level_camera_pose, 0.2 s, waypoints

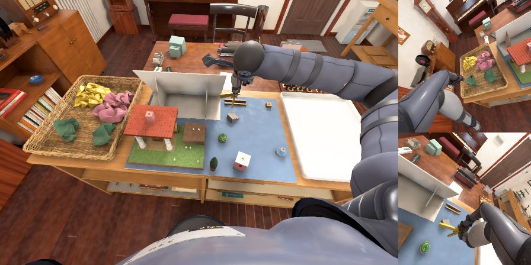R 137 404 456, 5 100 0, 25 -2 97, 1, tips 15 36 124, 24 51 126, 6 55 125, -10 42 56, -22 42 51. L -523 242 177, 0 100 0, 20 0 -98, 96, tips 15 12 123, 21 -106 124, 4 -106 125, -13 -107 122, -28 -104 102. Base. Head -11 56. Camera 706, 0 83 56, 100 0 0
R534601364505600500525498597001t500500500i500500500m500500500r500500500l500500500 L369561294500600500520500402096t500500500i500500500m500500500r500500500l500500500 B500500500 E500500

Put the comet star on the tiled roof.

R523600363505600500525499597000t504513496i499497498m500496498l501499501
